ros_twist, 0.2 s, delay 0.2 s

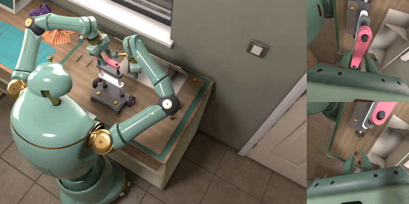R 442 -160 1144, -3 1 -100, 76 65 -1, 24. L 434 1 1153, 0 -34 -94, 100 0 0, 39. Base. Camera -167 -631 2248, 41 25 -88, 52 -85 0

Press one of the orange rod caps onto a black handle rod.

right_twist: {linear: {x: 0.000, y: 0.000, z: 0.000}, angular: {x: 0.00, y: 0.00, z: 0.00}}
right_gripper: {position: 0.024}
left_twist: {linear: {x: 0.000, y: 0.003, z: 0.022}, angular: {x: 0.00, y: 0.00, z: 0.00}}
left_gripper: {position: 0.038}
cmd_vel: {linear: {x: 0.000, y: 0.000}, angular: {z: 0.00}}
